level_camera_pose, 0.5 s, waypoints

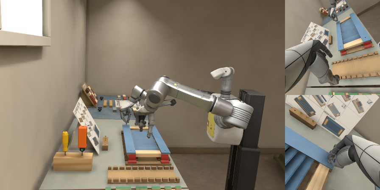R -79 528 1736, 18 98 -1, -98 18 -12, 0, tips 18 47 134, 25 58 135, 7 53 135, -11 45 64. L 37 378 1086, 0 100 1, 46 0 -89, 44, tips 12 -9 132, 16 -93 134, 7 -47 80, -11 -43 71. Base. Camera 1475, 1 18 98, 100 -6 0
R480632684518598499402518488000t500500500i500500500m500500500r500500500 L509595521500600501546500411044t500500500i500500500m500500500r500500500 B500500500

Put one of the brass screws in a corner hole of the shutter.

R480633684t500503499i500499500m500499499 L509596521500600501546500411045i500500499r500500499
